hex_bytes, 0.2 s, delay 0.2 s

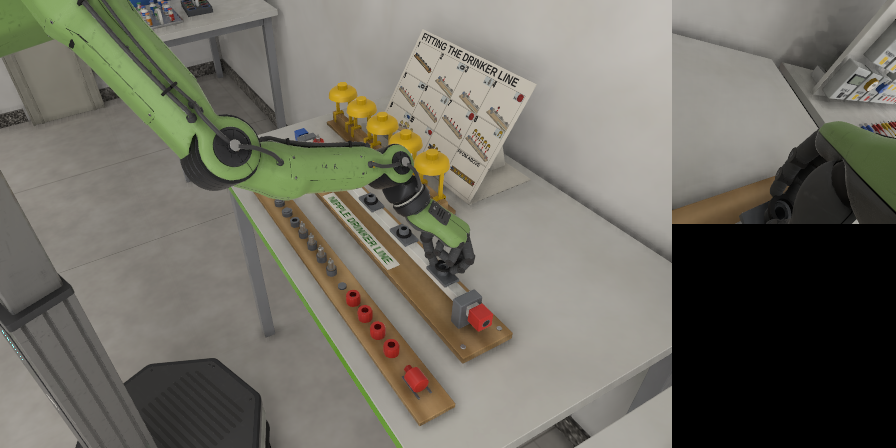R 154 686 715, 0 100 0, 92 0 -39, 21, tips 15 28 124, 24 62 125, 6 66 125, -10 43 56. Base. Camera 786, -4 63 77, 100 7 0

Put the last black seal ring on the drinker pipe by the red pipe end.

7F57F881C7FF7FF7C6EEA800800800800800800800800800800800800800800800
